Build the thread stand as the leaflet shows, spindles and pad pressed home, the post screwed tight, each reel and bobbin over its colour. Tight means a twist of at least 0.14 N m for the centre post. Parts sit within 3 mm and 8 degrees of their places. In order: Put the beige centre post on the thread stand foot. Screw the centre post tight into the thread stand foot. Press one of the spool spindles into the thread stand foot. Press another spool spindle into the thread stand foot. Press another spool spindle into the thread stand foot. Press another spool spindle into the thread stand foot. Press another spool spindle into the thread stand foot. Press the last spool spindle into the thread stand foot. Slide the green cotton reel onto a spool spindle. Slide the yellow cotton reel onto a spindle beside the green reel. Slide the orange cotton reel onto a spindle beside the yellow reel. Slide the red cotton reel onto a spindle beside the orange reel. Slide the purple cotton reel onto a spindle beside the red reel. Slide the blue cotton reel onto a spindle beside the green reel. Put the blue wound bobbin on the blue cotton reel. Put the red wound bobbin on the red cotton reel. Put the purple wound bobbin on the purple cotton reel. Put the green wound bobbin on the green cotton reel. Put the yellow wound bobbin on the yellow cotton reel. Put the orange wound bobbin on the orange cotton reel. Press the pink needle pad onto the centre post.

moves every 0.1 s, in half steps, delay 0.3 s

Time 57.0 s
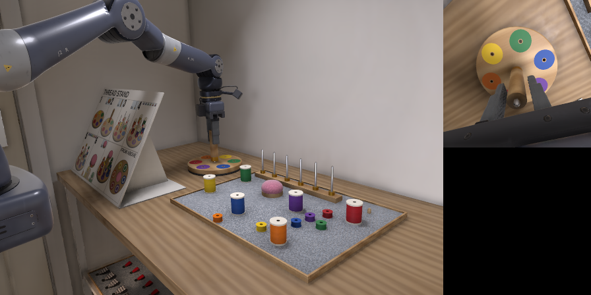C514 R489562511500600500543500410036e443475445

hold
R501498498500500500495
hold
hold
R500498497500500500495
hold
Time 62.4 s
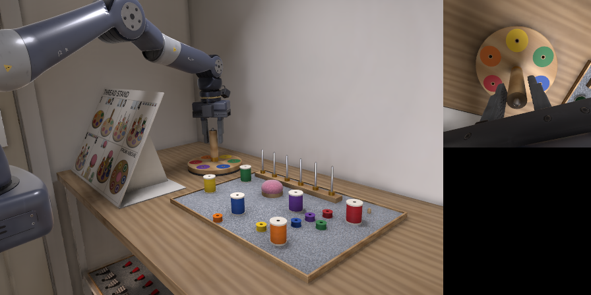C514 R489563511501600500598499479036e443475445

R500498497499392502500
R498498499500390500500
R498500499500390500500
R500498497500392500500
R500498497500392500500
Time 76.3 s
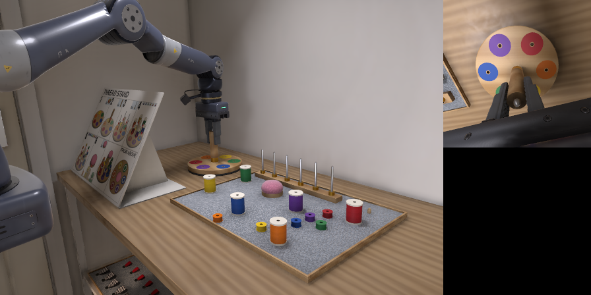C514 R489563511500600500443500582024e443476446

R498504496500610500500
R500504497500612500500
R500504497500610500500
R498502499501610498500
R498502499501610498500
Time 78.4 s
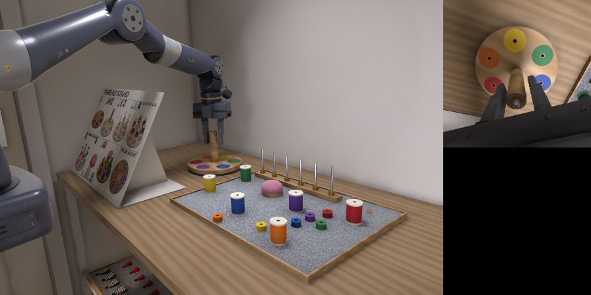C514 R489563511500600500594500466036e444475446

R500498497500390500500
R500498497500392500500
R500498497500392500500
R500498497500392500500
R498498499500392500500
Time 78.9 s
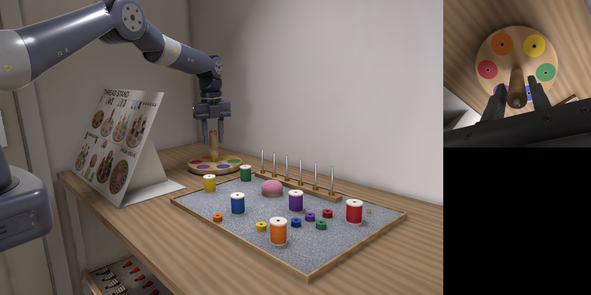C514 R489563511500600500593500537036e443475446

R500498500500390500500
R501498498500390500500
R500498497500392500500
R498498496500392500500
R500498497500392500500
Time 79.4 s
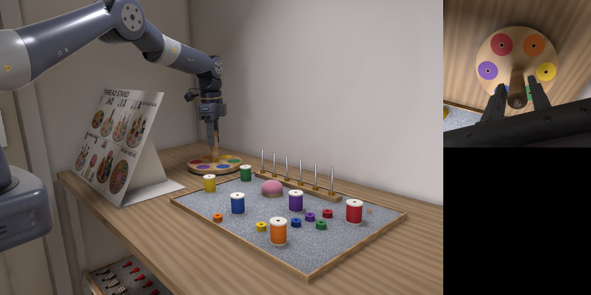C514 R489563511501600500517500599036e443475446

R501498498500390500500
R501498498500390500500
R500500497500392500500
R500500497498390499500
R500498497498392499500
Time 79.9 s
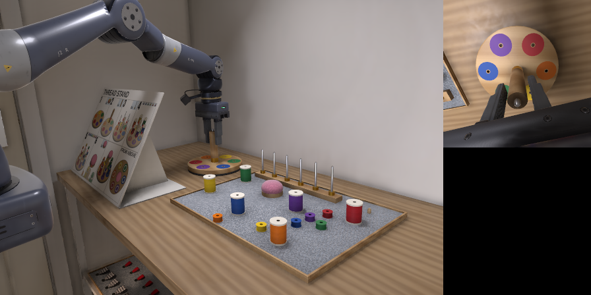C514 R489563511500600500425500567036e443475445

R498498499500392500500
R500498497500390500500
R500498497500390500500
R500498497500392500500
R500498497500392500500
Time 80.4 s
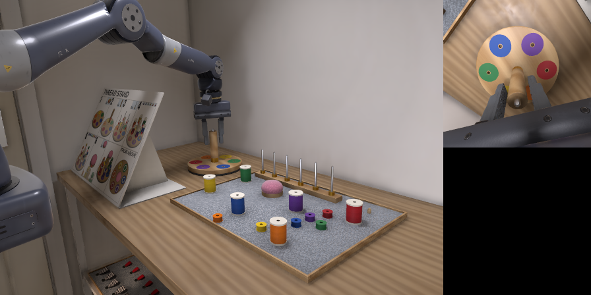C514 R489563511500600500402500482036e443475446

R500498497500392500500
R500498497500392500500
R500498497500392500500
R500498497500392500500
R498498499500400500500
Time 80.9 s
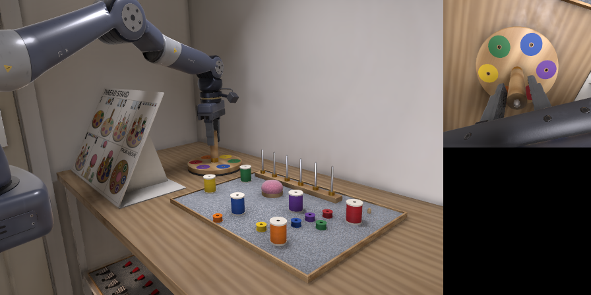C514 R489563511500600500474500403036e443475446

R498498499500436500500
hold
hold
R500498497500500500495
hold
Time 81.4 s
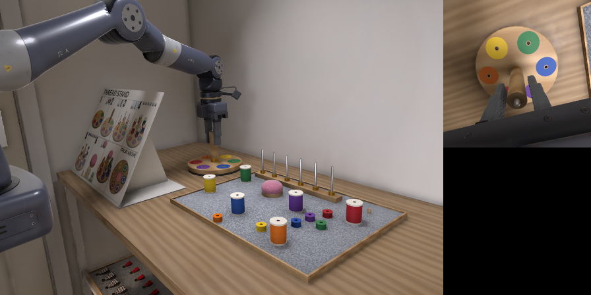C514 R489563511500600500555500417036e443475446

R501498498500500500495
hold
R500498497501500498495
hold
R500498497500500500495
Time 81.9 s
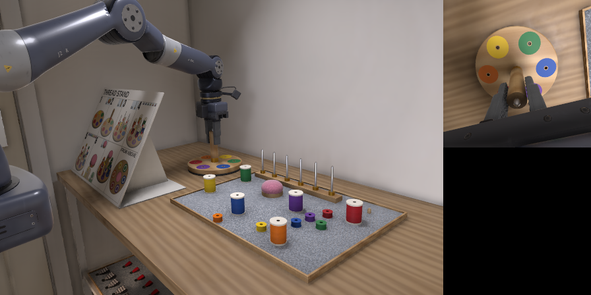C514 R489563511500600500559500419028e443476446

hold
R500498497500500500495
hold
hold
R500502497
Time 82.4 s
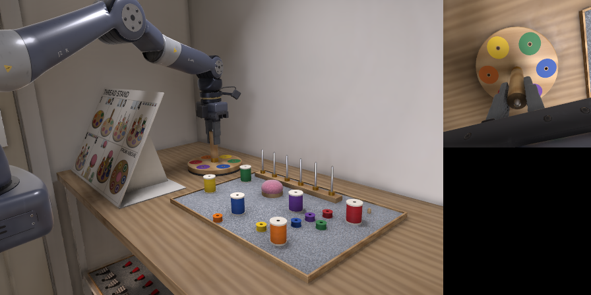C514 R489563511501600500559500419024e443475446

R500506497500504500500
R500506497500526500500
R500506497500550500500
R500508497500562500500
R500508497500564500500
R500508497500562500500
R500508497500558500500
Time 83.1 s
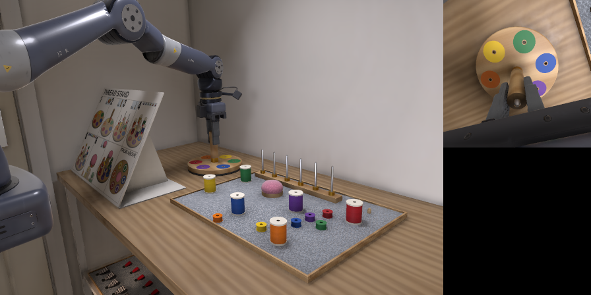C514 R489563511500600500538500407024e443476446

R500506497500538500500
R500506497500514500500
hold
hold
R500508497500528500500
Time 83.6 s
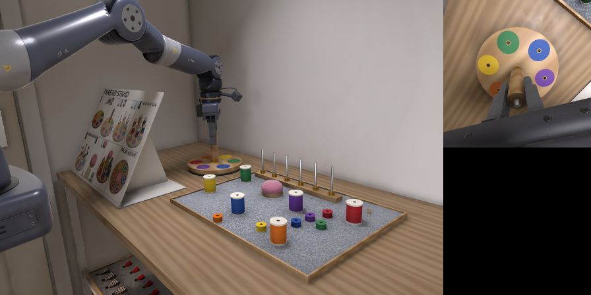C514 R489563511500600500494500400024e443476446

R500508497500558500500
R500508497500568500500
R500508497500568500500
R500508497500570500500
R498508499500566500500
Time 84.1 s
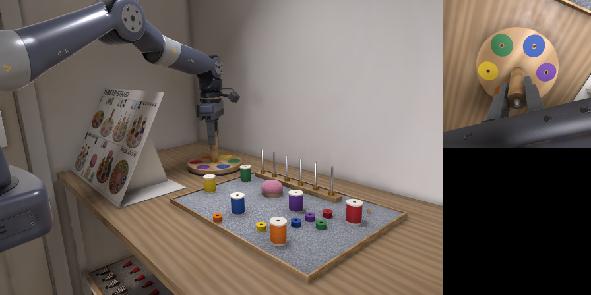C514 R489563511500600500467500406024e443476446

R498508499500540500500
R498508499502516501500
hold
hold
R500508497500528500500
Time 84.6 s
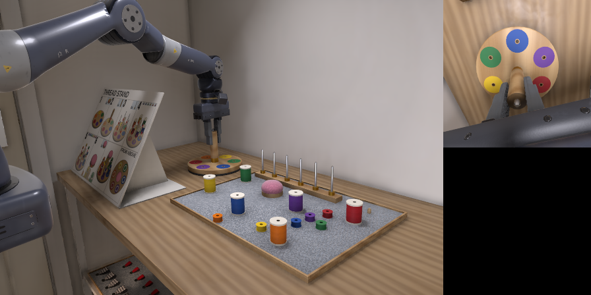C514 R489563511500600500426500433024e443476446

R500508497500556500500
R500508497500568500500
R500508497500570500500
R500508497500568500500
R500508497500566500500
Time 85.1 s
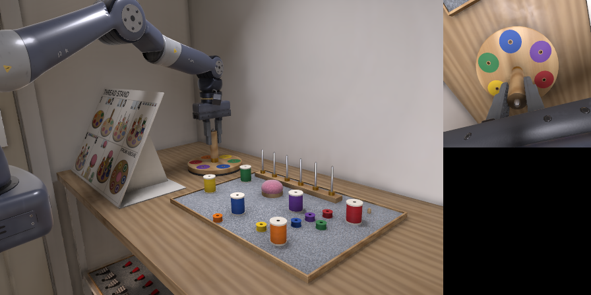C514 R489563511500600500411500455024e443476446

R500506497500544500500
hold
hold
hold
R501506498500530500500
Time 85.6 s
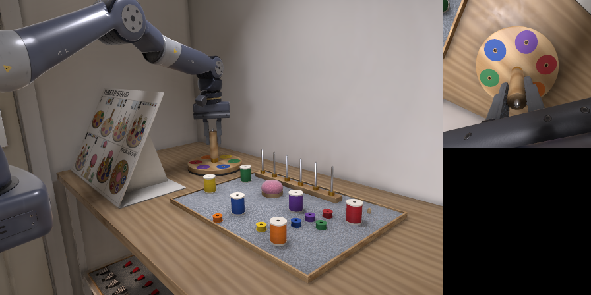C514 R489563511500600500400500503025e443476446

R501506498500558500500
R500504497500568500500
R500504497500570500500
R500502497501570498500
R500502497500566500500
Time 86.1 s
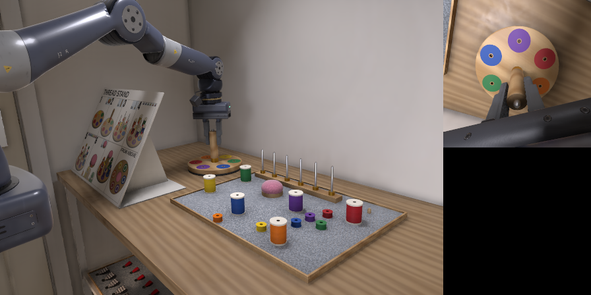C514 R489564511500600500404500529025e444476446

R501500498500542500500
R501500498
hold
hold
R500500497500502500490
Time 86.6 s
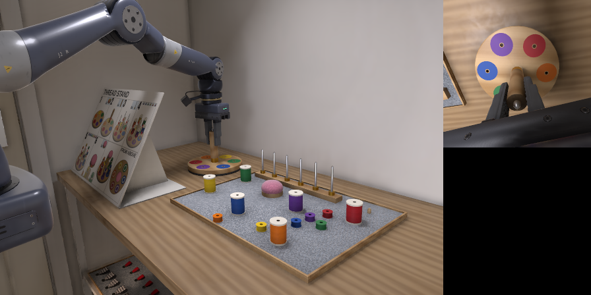C514 R489564511500600500429500571025e444476446

hold
R500504497
R500508497
R500508497500510500500
R500508497500520500500
R500508497500524500500
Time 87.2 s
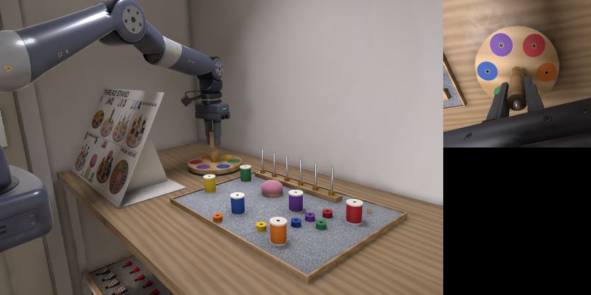C514 R489564511500600500430500572024e444476446

R500508497500526500500
R500508497500526500500
R500506497500524500500
R498506496500524500500
R498506496500524500500
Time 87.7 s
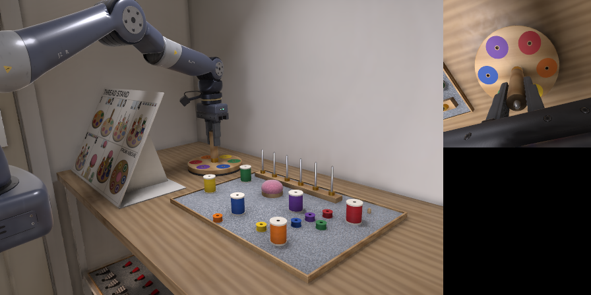C514 R489564511500600500444500583024e444476446

R498506496500516500500
hold
hold
R498502496
R498500496500502500516
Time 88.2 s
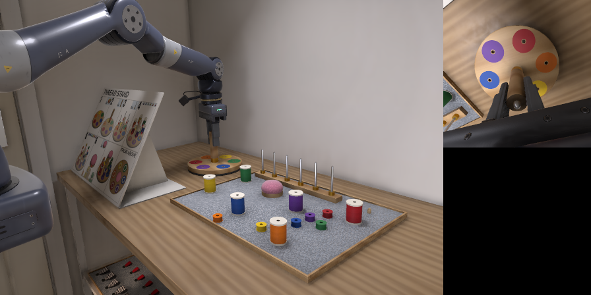C514 R489564511500600500458500591024e444476446

hold
R500498497
R500496500500502500500
hold
hold
R500498497
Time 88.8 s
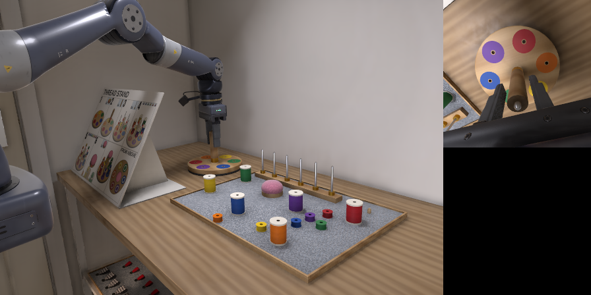C514 R489564511500600500459500591040e443476446

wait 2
R500482497500498500500
R500464497
R501442496500496500500
R503432492500494500500
R517438480500490500500
R533456465500486500496
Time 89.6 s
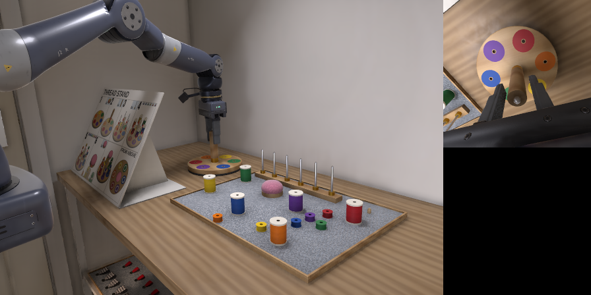C514 R489561511500600500459500591040e443474445

R547470452500484500500
R554480446500484500493
R556494444500488500500
R556506444500492500497
R556512444500492500500
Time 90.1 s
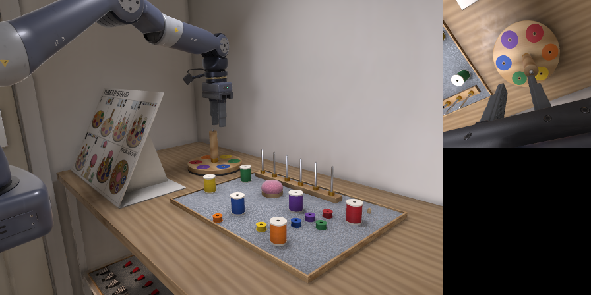C514 R496547504501600500450500586036e445466440

R556516444500492500496
R554518446500494500500
R553518447500494500497
R551522450500494500500
R545532456500494500500
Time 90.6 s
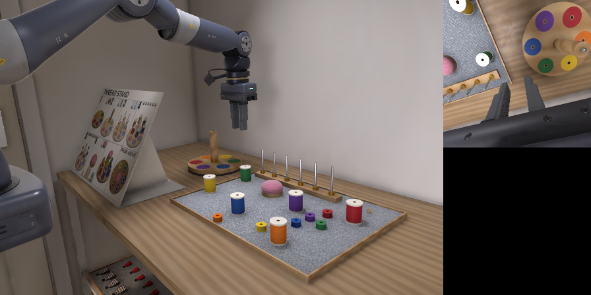C514 R511549489500600500442500581026e453465433

R530552470
R516566482
R506560492
R502540497
R498520499
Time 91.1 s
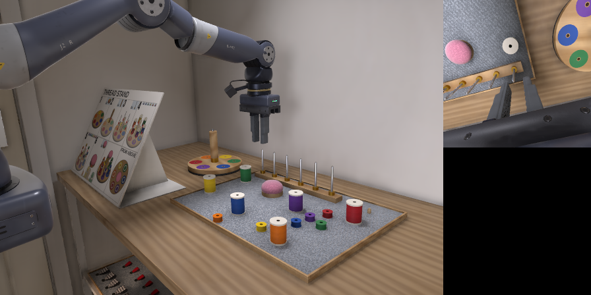C514 R523558478500600500438500578023e461472428

hold
R498498499
hold
R498498499500500500478
R498498499
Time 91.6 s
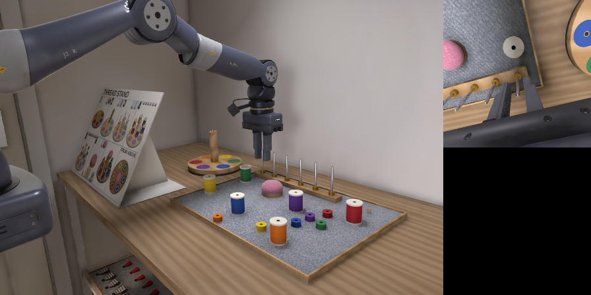C514 R524568477500600500438500578023e462477428

hold
hold
hold
hold
hold
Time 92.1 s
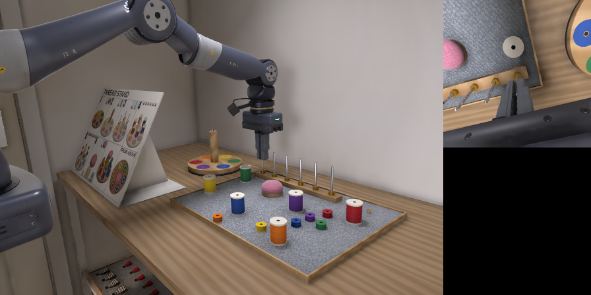C514 R524568477500600500438500578005e462477428

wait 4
R497498500
hold
hold
hold
R500484497
R498468499
R486454505
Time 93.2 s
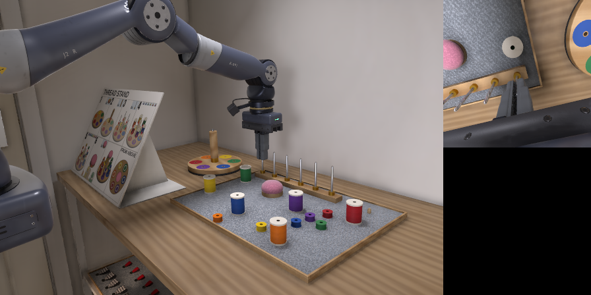C514 R524568477500600500438500578004e462477428

R473454513
R459458522
R447470528
R440482531500502500500
R437490529500504500500
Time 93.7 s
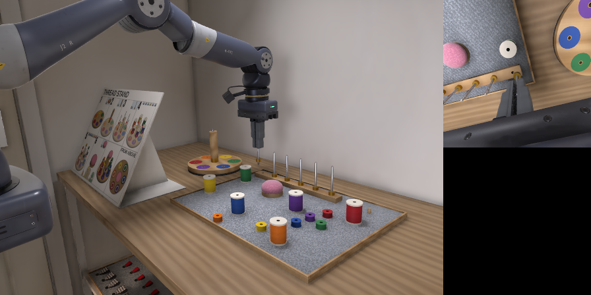C514 R520559479500600500438500578004e460471428

R436496530500506500500
R436498530500506500500
R437498529500506500500
R436496527
R434498529502504501500
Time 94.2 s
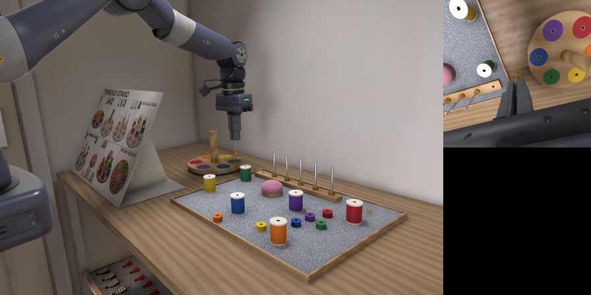C514 R504556488500600500440500580004e451462432

R438498531502506501500
R439500533500506500500
R441500536500504500500
R448504544
R456510550
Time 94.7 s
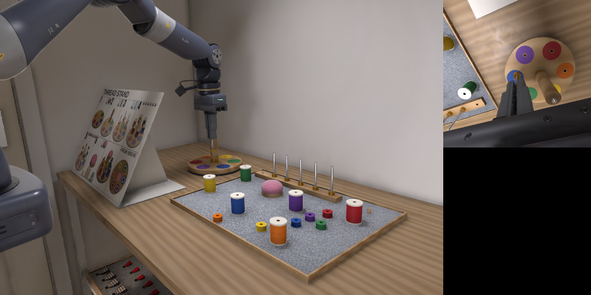C514 R487555497500600500444500583004e442457437

R465520549
R469526542
R481530523
R493528507
R500516500
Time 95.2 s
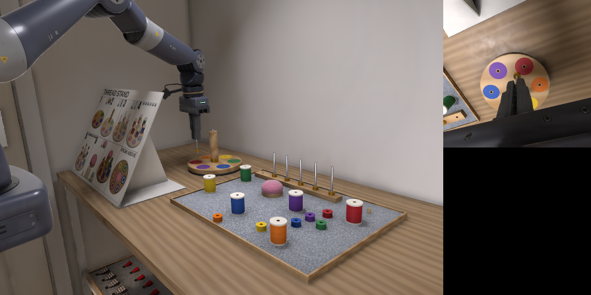C514 R475559509500600500445500584004e436461444

R500506497
hold
hold
hold
hold
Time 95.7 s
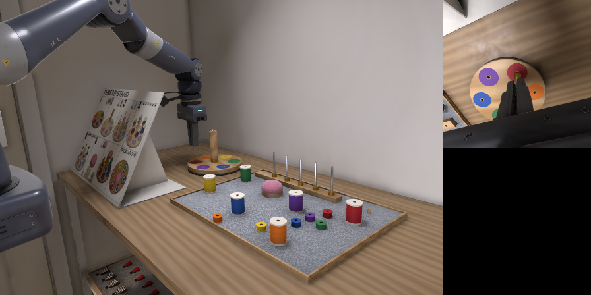C514 R473564512500600500445500584004e435466447

R502498497
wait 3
R500498500
R500500500
R500502500
R500502497
R500504497
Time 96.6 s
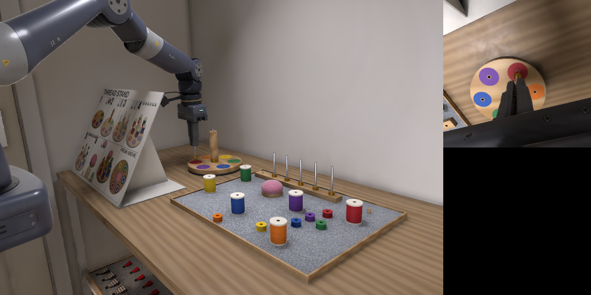C514 R474564512500600500445500584004e436466447

R501506498
R501506498
R500508497
R500508497
R500508497
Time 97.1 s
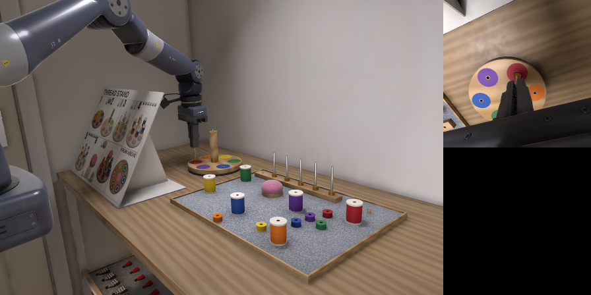C514 R474566512500600500445500584004e436467447

hold
hold
hold
hold
R500500497
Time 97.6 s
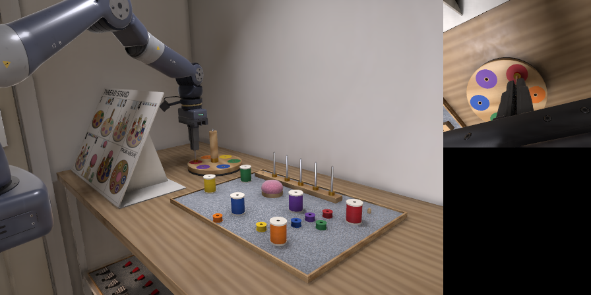C514 R474568512500600500445500584004e436469447

R500502497
R500506497
R500508497
R500512497
hold
R500514497
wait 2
R498508496
R498502496
R500498497
R500494497
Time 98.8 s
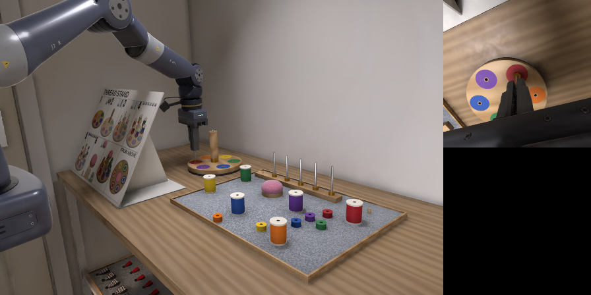C514 R474568512500600500445500584004e436469448

hold
hold
hold
R500496497500500500518
hold
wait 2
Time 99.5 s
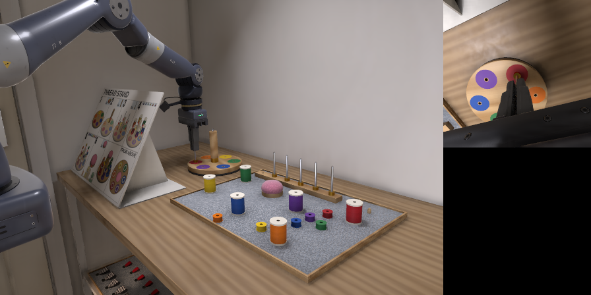C514 R474568512500600500445500584004e436468447

hold
hold
R500488497
R500476497
R499462494
R504454491
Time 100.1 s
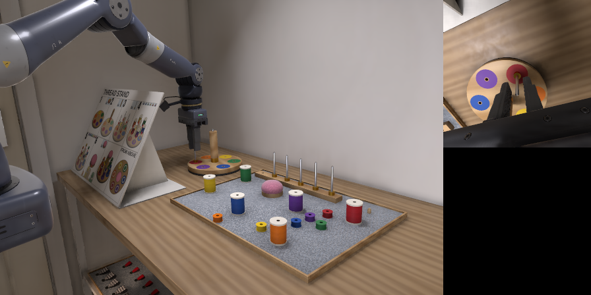C514 R474568512500600500445500584022e436468447

R521458471501500498500
R539472449502498497500
R556482437504496495500
R563488434505496494500
R568492433505498494500
